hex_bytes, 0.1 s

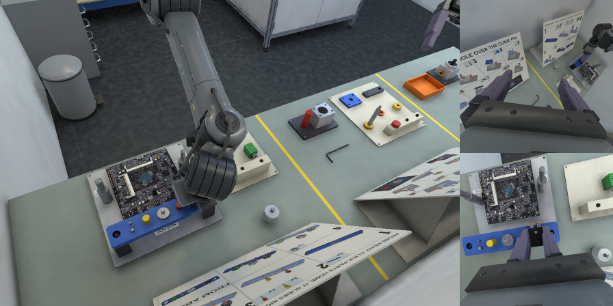R -43 590 347, -19 90 38, 88 -1 47, 27. L 472 324 534, -33 66 -67, -94 -15 32, 94. Base. Camera 1563, 5 79 62, 100 -7 0

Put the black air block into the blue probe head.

7F580181B800800800FE7800800800800800800000800800800
